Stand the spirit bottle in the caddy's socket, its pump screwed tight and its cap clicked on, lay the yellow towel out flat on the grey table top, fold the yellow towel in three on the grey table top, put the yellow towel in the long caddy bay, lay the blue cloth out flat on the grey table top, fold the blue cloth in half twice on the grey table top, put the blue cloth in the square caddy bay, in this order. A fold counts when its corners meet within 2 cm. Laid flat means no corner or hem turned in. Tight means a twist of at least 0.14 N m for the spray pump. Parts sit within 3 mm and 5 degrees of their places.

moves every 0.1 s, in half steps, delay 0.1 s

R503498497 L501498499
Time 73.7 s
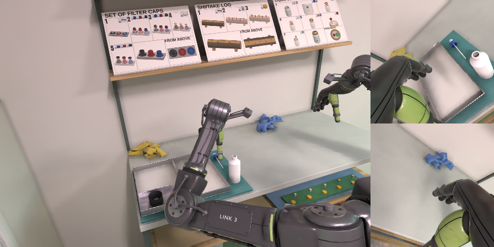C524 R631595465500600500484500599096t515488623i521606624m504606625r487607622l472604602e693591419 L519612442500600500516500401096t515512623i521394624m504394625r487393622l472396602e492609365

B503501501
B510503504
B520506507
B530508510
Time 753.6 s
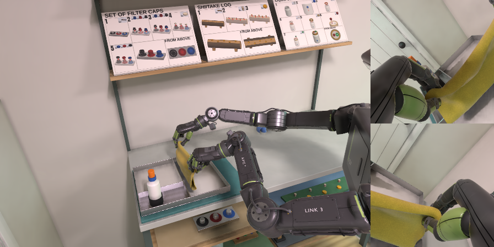C524 R481639502458590492411457484000t520544623i518557626m506549623r490543556l478542551e595612494 L499640451457590504590543492001t514461623i525445625m509445625r490457556l478458551e548628373

R501506496501500499500 L501508499
R501506496 L501510499499500499500
R501504496 L501510499
R501504496 L501510496
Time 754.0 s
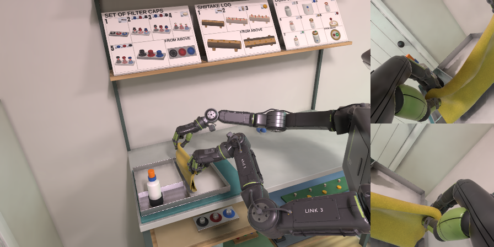C524 R480641501458591492411458484000t520544623i518557626m506549623r490543556l478542551e595612493 L499642451457590503590543492001t514461623i525445625m509445625r490457556l478458551e548629373

R501506496 L503508497501500499500
R501508496 L503508497
R503508497501500499500 L501508499
R503506497 L501510499
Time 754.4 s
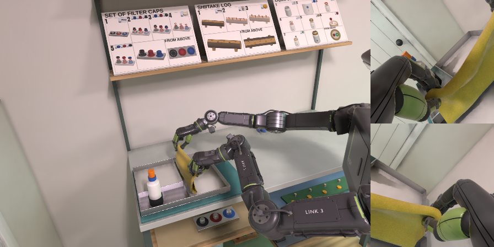C524 R480643501459591492411458484000t520544623i518557626m506549623r490543556l478542551e594613492 L499644452458591503590542492001t514461623i525445625m509445625r490457556l478458551e549630373

R503506497 L503510497
R501506496499500499500 L503510497500500497500
R504506496 L504508499
R507506496 L507506499
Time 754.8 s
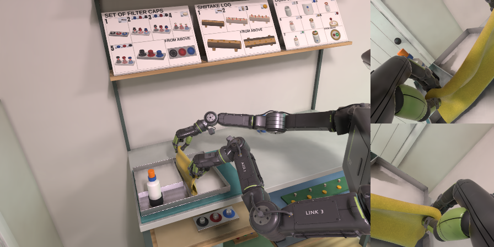C524 R480645501460591492410459484000t520544623i518557626m506549623r490543556l478542551e593613491 L499647452459591503591541492001t514461623i525445625m509445625r490457556l478458551e549632373

R510508499 L507506499
R510506499 L508506500
R511504500501500499500 L508504500e499498501
R511502500 L508502500
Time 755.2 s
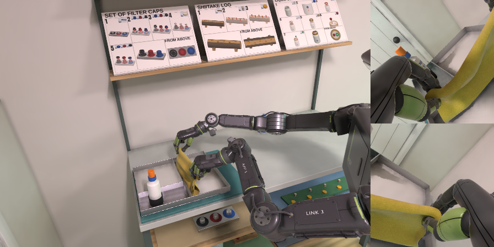C524 R481647502460591492410459484000t520544623i518557626m506549623r490543556l478542551e595615492 L500649452459591503591541492001t514461623i525445625m509445625r490457556l478458551e550633373

R513500502 L507500499
R514500500 L510500499
R513500499 L510500499
R513500499 L510502502
